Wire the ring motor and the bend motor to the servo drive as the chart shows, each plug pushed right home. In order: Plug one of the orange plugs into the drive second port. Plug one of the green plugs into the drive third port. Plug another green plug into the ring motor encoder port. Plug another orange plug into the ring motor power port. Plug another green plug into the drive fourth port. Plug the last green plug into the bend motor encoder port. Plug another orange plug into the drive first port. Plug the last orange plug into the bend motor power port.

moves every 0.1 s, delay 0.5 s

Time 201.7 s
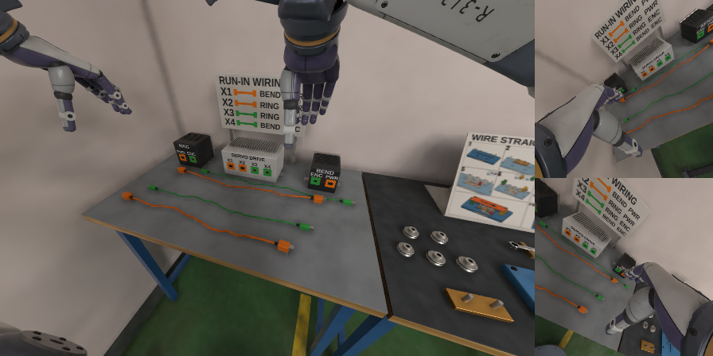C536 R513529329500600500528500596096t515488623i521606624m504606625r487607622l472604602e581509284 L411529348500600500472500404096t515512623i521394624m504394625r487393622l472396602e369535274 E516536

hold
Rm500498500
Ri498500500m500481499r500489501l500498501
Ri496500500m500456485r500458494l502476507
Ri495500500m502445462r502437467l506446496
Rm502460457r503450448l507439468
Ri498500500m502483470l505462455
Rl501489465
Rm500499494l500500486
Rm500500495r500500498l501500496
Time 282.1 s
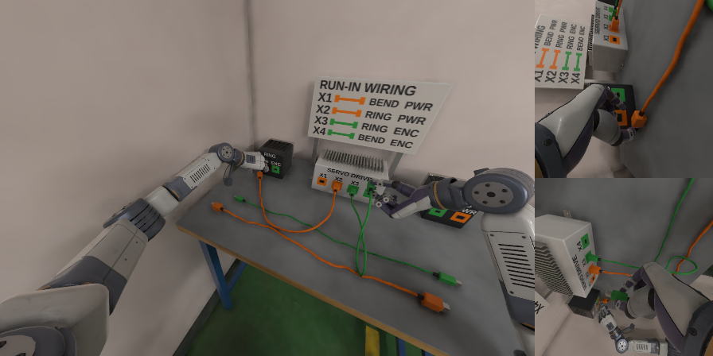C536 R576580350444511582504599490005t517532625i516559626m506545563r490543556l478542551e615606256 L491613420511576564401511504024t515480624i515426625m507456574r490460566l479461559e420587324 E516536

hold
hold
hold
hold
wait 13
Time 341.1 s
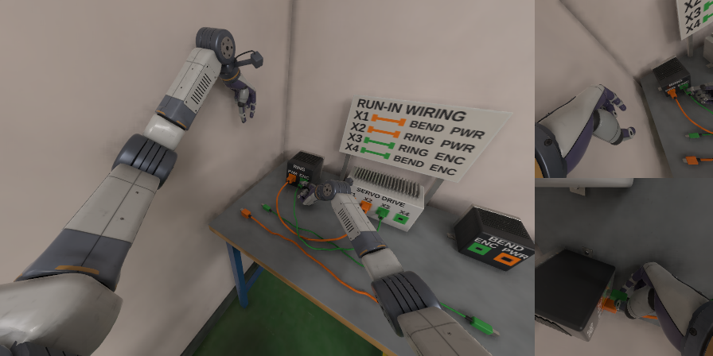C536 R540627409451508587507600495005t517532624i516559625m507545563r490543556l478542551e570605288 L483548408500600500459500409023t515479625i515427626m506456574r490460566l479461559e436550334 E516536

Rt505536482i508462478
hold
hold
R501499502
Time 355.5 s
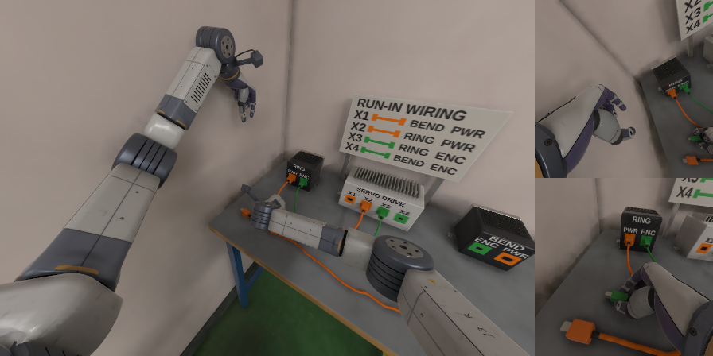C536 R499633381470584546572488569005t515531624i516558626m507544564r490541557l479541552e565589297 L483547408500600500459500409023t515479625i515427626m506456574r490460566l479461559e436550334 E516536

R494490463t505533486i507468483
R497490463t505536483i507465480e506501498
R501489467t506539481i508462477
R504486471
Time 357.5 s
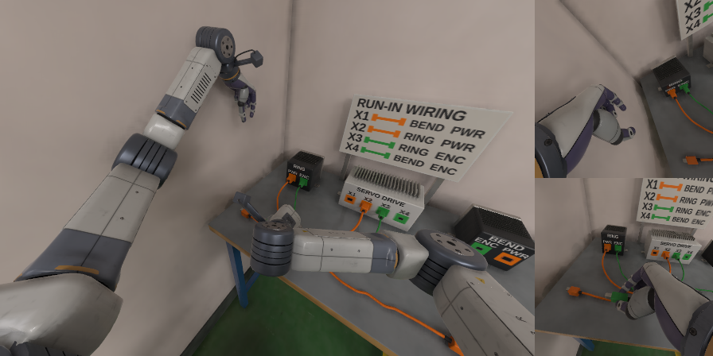C536 R504603338470584546572488569006t513531624i516557626m507545562r490543556l478542550e581582296 L483547408500600500459500409023t515479625i515427626m506456574r490460566l479461559e436550334 E516536

R520492498499503504500
R529489496499504505500e528490491
R535487495498504506500e535483489
R540484495498505507500t503523492i504479491
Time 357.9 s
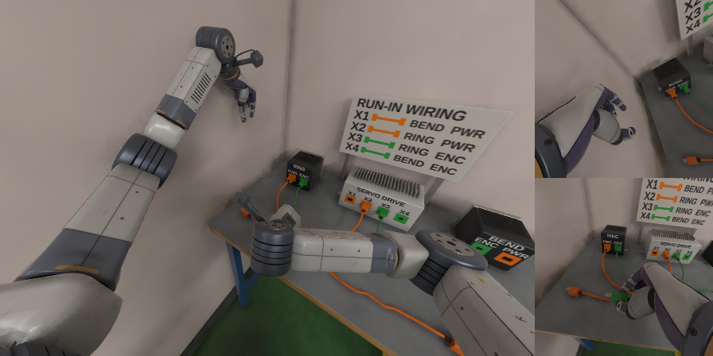C536 R504603338470584546572488569006t513530625i516557626m507546562r490543556l478542551e581582296 L483547408500600500459500409023t515479625i515427626m506456574r490460566l479461559e436550334 E516536

R542484495498505508500t502521493i503481492e540495479
R544484495498505508500
R543485496498506508500
R540487495498506508500e534498473
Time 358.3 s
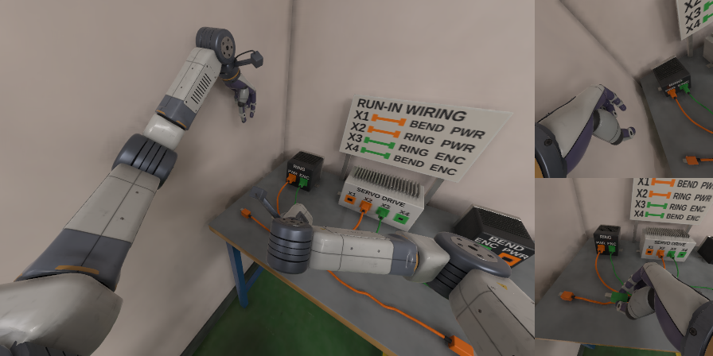C536 R513601336468583546575493566006t513530625i516557626m507546563r489543556l478542551e588582294 L484548408500600500459500409023t515479625i515427626m506456574r490460566l479461559e436550334 E516536

R537489496498506508500
R536492497498506508500
R535495497498506509500
R533497497498506509500
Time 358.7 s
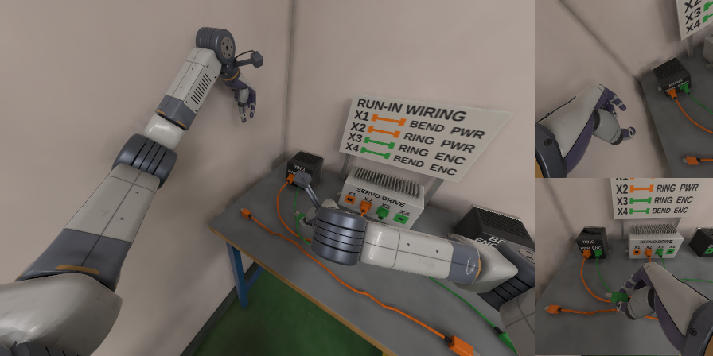C536 R530594334462580546580503561006t513531624i516557626m507546563r489543556l478542551e604578286 L483548408500600500459500409023t515479625i515427626m506456574r490460566l479461559e436550334 E516536

R532498497498507510500e522500470
R530500497497508512500
R529501497497509513500
R529502497497509513500
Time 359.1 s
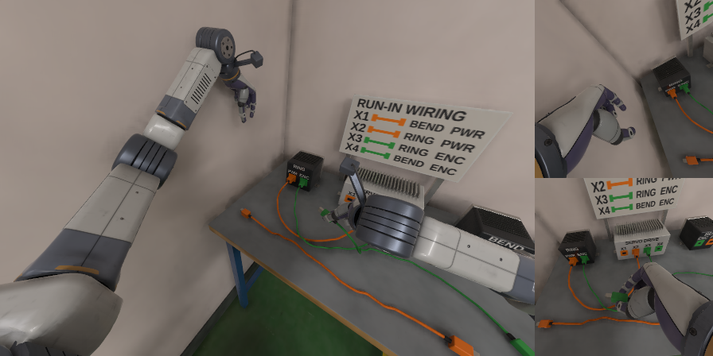C536 R545590333457577548583514553006t513531624i516558626m507546563r489543556l478542551e617578274 L483548408500600500459500409023t515479625i515427626m506456574r490460566l479461559e436550334 E516536

R529502497497509514500
R528502498497509514500
R527503498496510514500
R526504498496510514500
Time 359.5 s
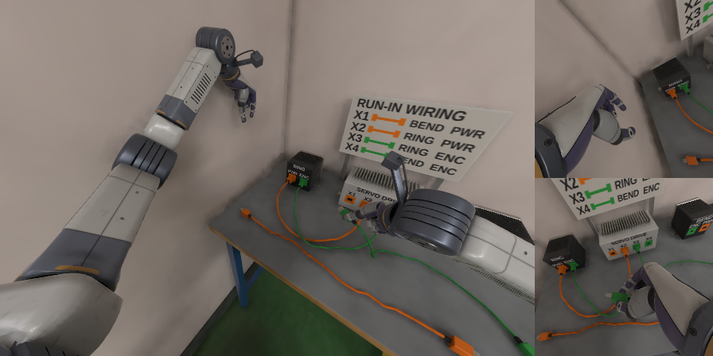C536 R557589332450571550585529544006t513531624i516558626m507546563r489543556l478542551e626579262 L483547408500600500459500409023t515479625i515427626m506456574r490460566l479461559e436550334 E516536

R525505498497509514500
R524505498497509513500
R523506499497509513500
R522507500497509513500
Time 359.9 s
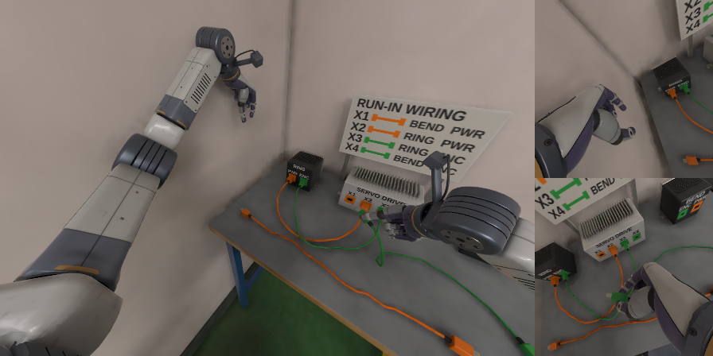C536 R568589331444563554582547531006t513531624i516558626m507546563r489543556l478542551e632580250 L483547408500600500459500409023t515479625i515427626m506456574r490460566l479461559e436550334 E516536

R520508500497509513500
R517508500497509512500
R515508500497508511500
R511507499498506510500
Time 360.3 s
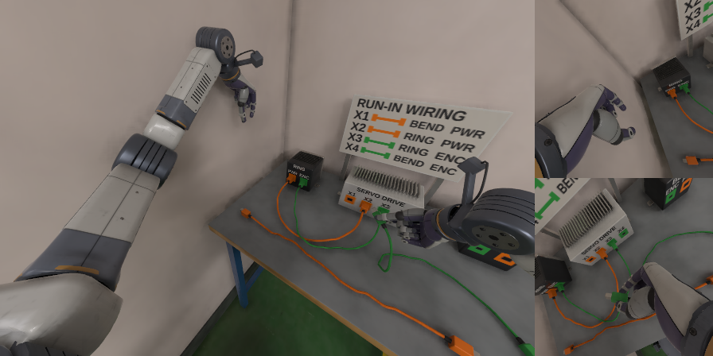C536 R578591330440554559575564518006t513531624i516558626m507546563r489543556l478542551e635580239 L483547408500600500459500409023t515479625i515427626m506456574r490460566l479461559e436550334 E516536

R509507499498505508500
R506506500498504506500
R505504500499503504500
R503502500
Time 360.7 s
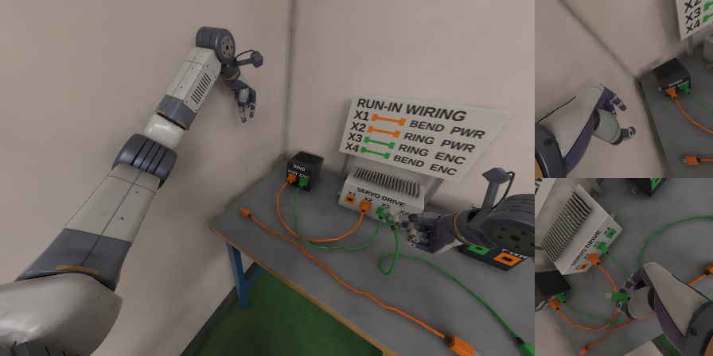C536 R586594331439546564564577507006t513531624i516558626m507546563r489543556l478542551e637580231 L483547408500600500459500409023t515479625i515427626m506456574r490460566l479461559e436550334 E516536

hold
hold
hold
hold
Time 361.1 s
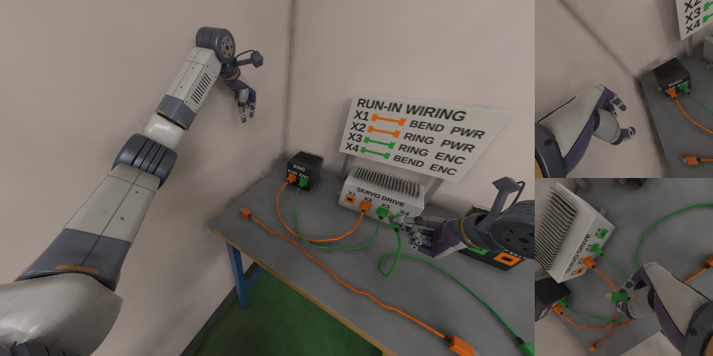C536 R589596331438541567556583500006t513531624i516558626m507546563r489543556l478542551e637580227 L483547408500600500459500409023t515479625i515427626m506456574r490460566l479461559e436550334 E516536

hold
E495501
E474506
E443513
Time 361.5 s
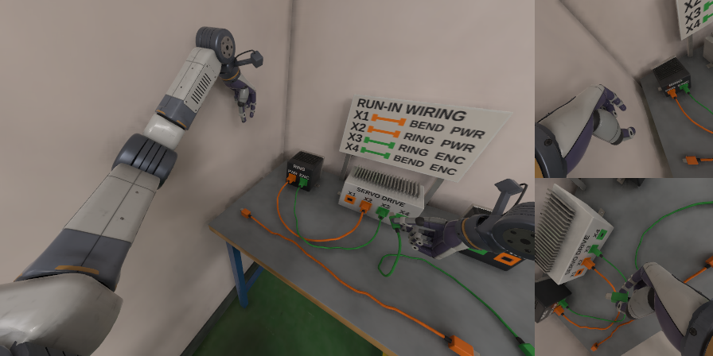C536 R590596331439540568555584500006t513531624i516558626m507546563r489543556l478542551e637579226 L483547408500600500459500409023t515479625i515427626m506456574r490460566l479461559e436550334 E516536

E410521
E388526
E382528
E394525
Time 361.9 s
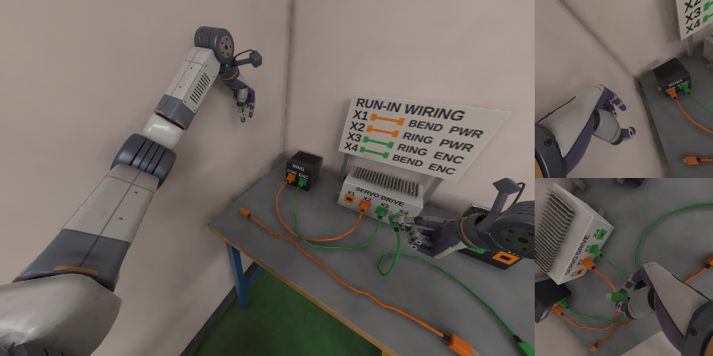C536 R588596332438540567555584501006t513531624i516558626m507546563r489543556l478542551e637579228 L481547408500600500460500408023t515479625i515427626m506456574r490460566l479461559e434550333 E515536

E423518
hold
hold
hold
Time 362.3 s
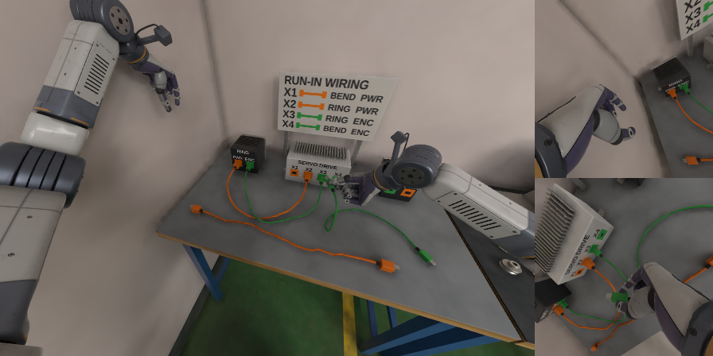C541 R544595358417540539551584521006t513531624i516558626m507546563r489543556l478542551e628578280 L416546389500600500497500400023t515479625i515427626m506456574r490460566l479461559e400548302 E493541

hold
hold
hold
hold
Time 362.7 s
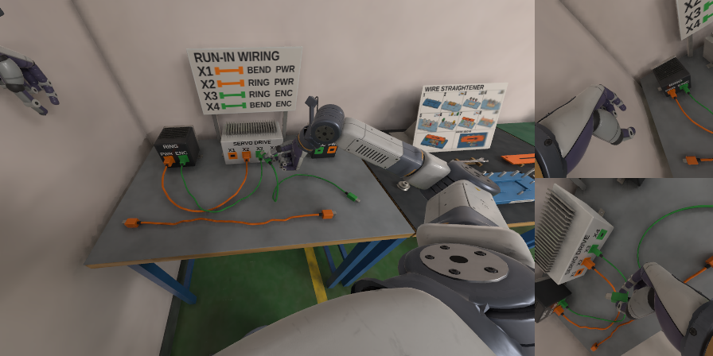C546 R501593366409540511541584536006t513531624i516558626m507546563r489543556l478542551e606576319 L370544355500600500529500404023t515479625i515427626m506456574r490460566l479461559e383547267 E475546

R502502501498502502500
R504504502496503504500
R506507504494505505500
R507509506492507507500
R508511508491509508500
R508512510491509509500
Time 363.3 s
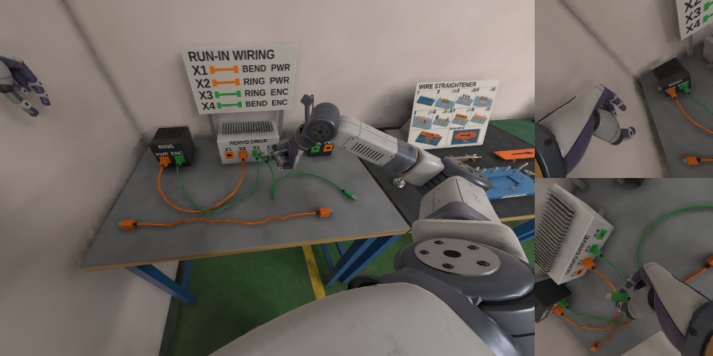C546 R499593366409540510541584537006t513531624i516558626m507546563r489543556l478542551e605576320 L369544353500600500530500405023t515479625i515427626m506456574r490460566l479461559e383546266 E474546

R508514510491509509500
R507515511490509509500
R506515511490510510500
R505515512490510510500
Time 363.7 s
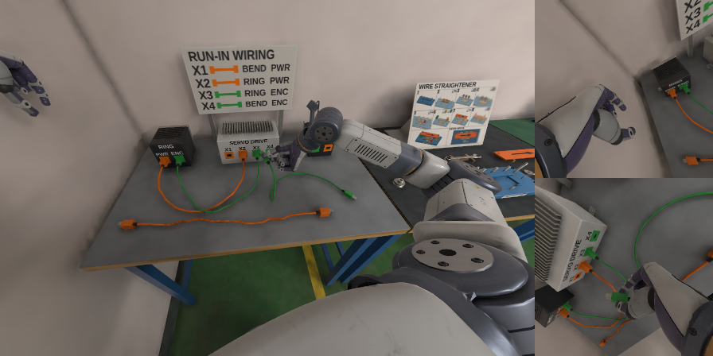C546 R502596368407534514536590525006t512531624i516558626m507546563r489543556l478542551e607576318 L369544353500600500530500405023t515479625i515427626m506456574r490460566l479461559e382546266 E474546

R504516513491509509500
R503517513491509509500
R503518514490509509500
R503517514490509509500t503522492i504479491
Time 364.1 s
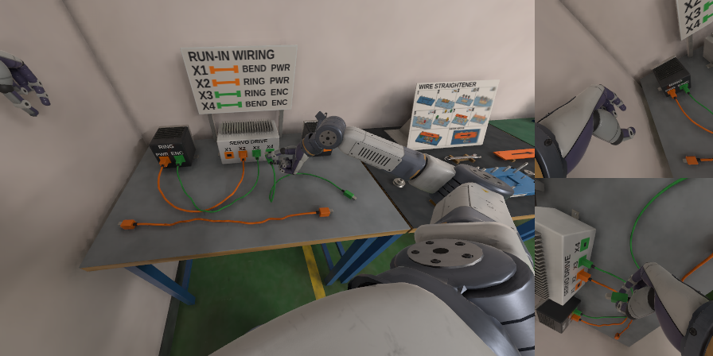C546 R505601373405524522526596508006t513531624i516558626m507546563r489543556l478542551e610576315 L369544353500600500530500405023t515479625i515427626m506456574r490460566l479461559e382546266 E474546

R503518516492508508500t503520493i504481492
R501518517495506506500t503522492i504479491
R500521518497503503500
R500523520t504522493
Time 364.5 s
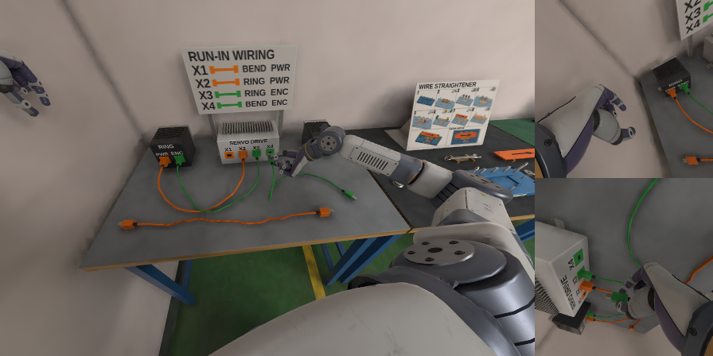C546 R506608378406515532513599493006t513531624i516557626m507546563r489543556l478542551e611579313 L369544353500600500530500405023t515479625i515427626m506456574r490460566l479461559e382546266 E474546

R500522522t504521493i502481492
R500518522
R500511521t504523492i504479491
R499505519t504521494i504481493
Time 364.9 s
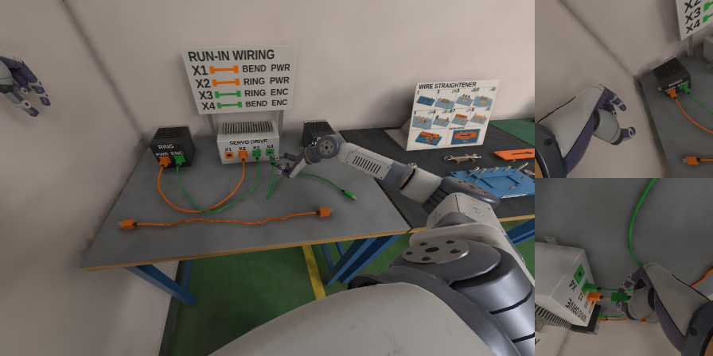C546 R507615385409509540502598482005t512531624i518557626m507546563r489543556l478542551e609584313 L369544353500600500530500405023t515479625i515427626m506456574r490460566l479461559e382546266 E474546

R498501516
R498500512
R499500507t504521493i499479491
Rt505519494i498481492
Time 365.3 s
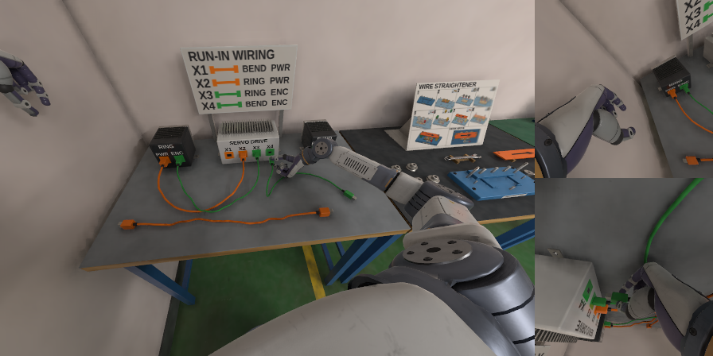C546 R507623394409509540501598481006t512531624i516557626m507546563r489543556l478542551e603590315 L369544353500600500530500405023t515479625i515427626m506456574r490460566l479461559e382546266 E474546

hold
hold
Rt504520493
hold
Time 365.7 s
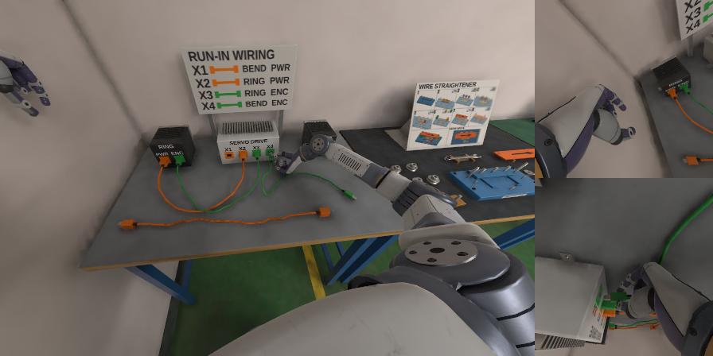C546 R506623400409509540502598481005t512532624i521558626m507546563r489543556l478542551e598592318 L369544353500600500530500405023t515479625i515427626m506456574r490460566l479461559e383546266 E474546

hold
hold
hold
hold
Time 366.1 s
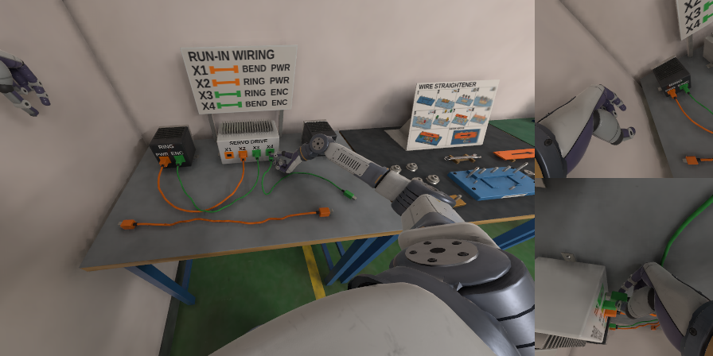C546 R506623400409509540502598481006t514531625i517558626m507546563r489543556l478542551e597592318 L369544353500600500530500405023t515479625i515427626m506456574r490460566l479461559e382546266 E474546

hold
hold
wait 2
R499500500
R499500501
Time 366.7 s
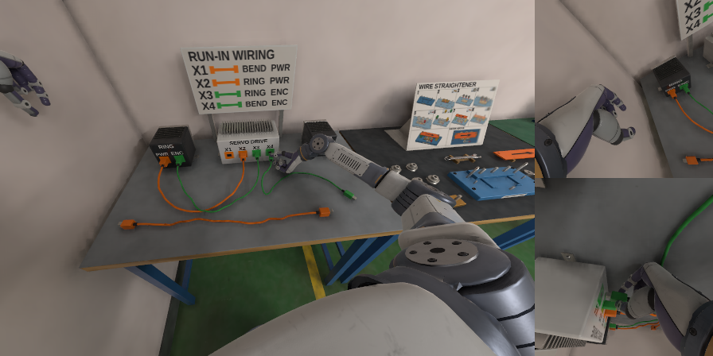C546 R506623400409509540502598481006t514531625i517558626m507546563r489543556l478542551e597592318 L369544353500600500530500405023t515479625i515427626m506456574r490460566l479461559e382546266 E474546

R499501502501500500500
R499501503501499500500
R499500503501499501500
R499499503
R499500504501500500500
R499500504
R500501504
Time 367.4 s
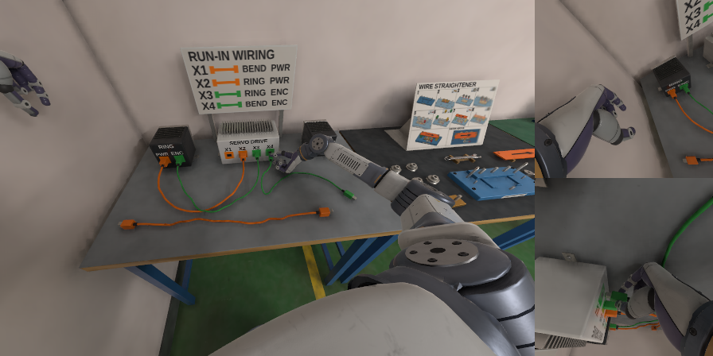C546 R506624401409509540502598482006t514531625i517558626m507546563r489543556l478542551e597593319 L369544353500600500530500405023t515479625i515427626m506456574r490460566l479461559e383546266 E474546

R500500504
R500500503500501500500
R500500503
R500501503500502500500t505524491i503477489
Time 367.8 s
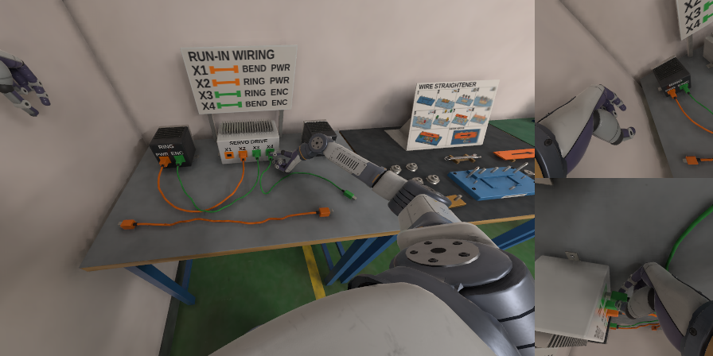C546 R506623402409508540501599483006t514531625i517558626m507546563r489543556l478542551e596593319 L369544353500600500530500405023t515479625i515427626m506456574r490460566l479461559e382546266 E474546

R500500504t506527489i504473487
R501500504t507531487i505470485
R501500504500501500500t508534484i507467482
Rt509537482i508464479
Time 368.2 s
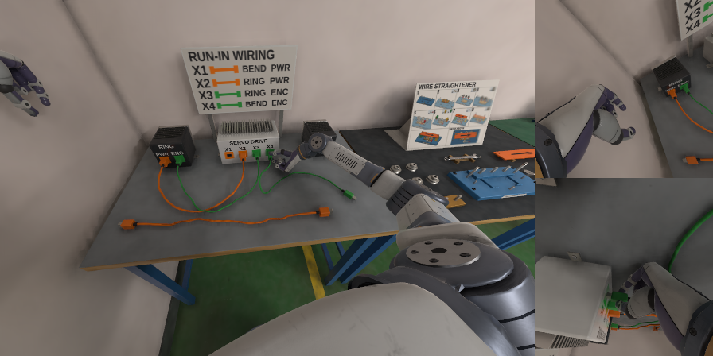C546 R506624403409508540501599483006t513531624i517558626m507546563r489543556l478542551e595594320 L369544353500600500530500405023t515479625i515427626m506456574r490460566l479461559e382546266 E474546

Rt509539481i508462478
hold
hold
hold
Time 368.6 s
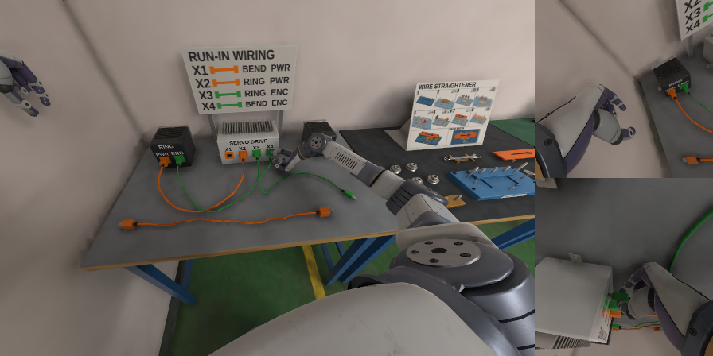C546 R506624404409508541501599483005t512532624i516558626m507546563r489543556l478542551e595594320 L369544353500600500530500405023t515479625i515427626m506456574r490460566l479461559e382546266 E474546

hold
R501500503
R501500504
R500500505
R500500505
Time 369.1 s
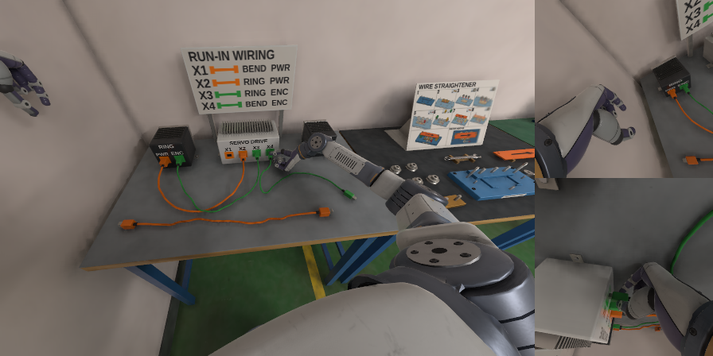C546 R506624404409508542501599483005t512532624i516558626m507546563r489543556l478542551e595594320 L369544353500600500530500405023t515479625i515427626m506456574r490460566l479461559e382546266 E474546

R500500506
R499500507
R499500508
R499500508t512537481
R499500509
